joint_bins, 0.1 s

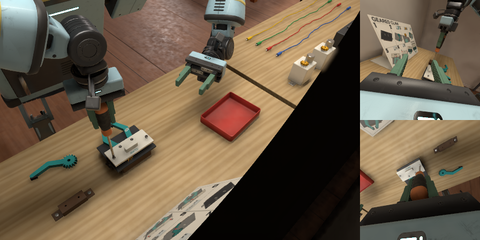R joints 149 7 -116 109 -61 62 96, 387 10 209, 0 0 -100, -16 -99 0, 29. L joints -16 114 -10 122 -126 -56 12, 396 261 197, 42 -91 0, -91 -42 -1, 60. Torso joints 419. Base. Camera 838 -115 688, -53 42 -74, 60 80 2

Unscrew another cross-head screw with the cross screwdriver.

128 128 128 128 127 127 128 0 128 128 128 128 128 128 128 140 128 128 128 128
